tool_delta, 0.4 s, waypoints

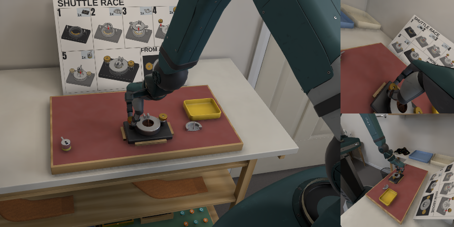R -46 611 751, -13 99 -5, -40 -1 92, 9, tips 16 28 124, 16 59 125, 6 44 66. Base. Camera 689, 6 62 79, 100 -9 0

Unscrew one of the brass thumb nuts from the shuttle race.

R502499500502481473491t502531488i506471485m500501496 B500500500
